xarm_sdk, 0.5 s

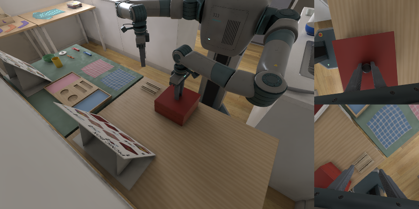R 436 -336 216, 0 0 -100, -78 -63 0, 81. L 480 -50 113, -2 0 -100, 100 0 -2, 27. Base. Camera 1027 233 722, -52 -42 -75, -60 80 -3
right.set_servo_cartesian([436.2, -336.4, 215.8, 179.8, 0.2, -50.9])
right.set_gripper_position(539)
left.set_servo_cartesian([479.8, -50.0, 113.2, -178.7, 0.1, 90.0])
left.set_gripper_position(179)
base.move(0.0, 0.0, 0.0)

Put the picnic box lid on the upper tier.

right.set_servo_cartesian([436.5, -336.3, 215.6, 179.7, 0.1, -50.9])
left.set_servo_cartesian([482.7, -48.9, 110.4, -178.6, -0.3, 90.0])
left.set_gripper_position(139)
base.move(0.1, 0.2, 0.0)
